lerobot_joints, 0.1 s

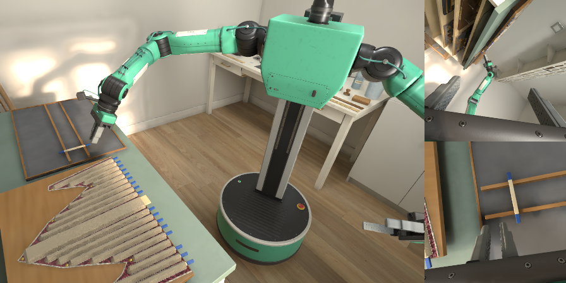R joints 53 73 -64 89 58 -58 48, 635 -603 72, 45 -22 -87, -44 -90 0, 16. L joints 24 65 -40 88 -21 60 -158, 565 336 127, 26 -96 -8, 57 8 82, 110. Torso joints 655. Base. Camera 1128 102 628, -75 -33 -57, -46 89 8
{"right_j1.pos": 53.1, "right_j2.pos": 73.3, "right_j3.pos": -64.5, "right_j4.pos": 89.0, "right_j5.pos": 57.6, "right_j6.pos": -57.9, "right_j7.pos": 48.4, "right_grip.pos": 14, "left_j1.pos": 24.1, "left_j2.pos": 65.2, "left_j3.pos": -39.7, "left_j4.pos": 88.4, "left_j5.pos": -20.8, "left_j6.pos": 60.4, "left_j7.pos": -158.0, "left_grip.pos": 100, "t1.pos": 654.9, "forward.pos": 0.0, "left.pos": 0.0, "turn_left.pos": 0.0}

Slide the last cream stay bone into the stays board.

{"right_j1.pos": 51.1, "right_j2.pos": 75.2, "right_j3.pos": -64.2, "right_j4.pos": 85.3, "right_j5.pos": 60.9, "right_j6.pos": -53.5, "right_j7.pos": 43.2, "right_grip.pos": 14, "left_j1.pos": 24.1, "left_j2.pos": 65.1, "left_j3.pos": -39.7, "left_j4.pos": 88.3, "left_j5.pos": -20.8, "left_j6.pos": 60.4, "left_j7.pos": -158.0, "left_grip.pos": 100, "t1.pos": 654.9, "forward.pos": 0.0, "left.pos": -0.1, "turn_left.pos": 0.0}
